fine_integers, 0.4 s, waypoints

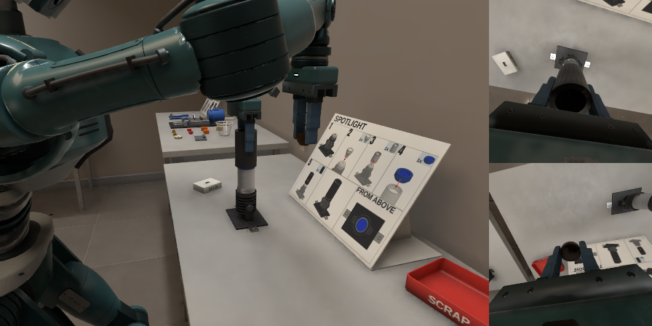R 504 -181 292, 0 0 -100, 0 100 0, 34. L 480 77 215, 0 0 -100, -6 -100 0, 56. Base. Camera 209 -683 419, 32 90 -30, 94 -33 0
50429,-18078,29232,-13,-31407,-4,3371,48042,7733,21497,31396,-909,-12,5609,0,0,0

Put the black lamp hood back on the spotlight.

50423,-18089,29221,-26,-31415,-14,2790,48045,7737,20514,31373,-887,28,4612,-4,3,0
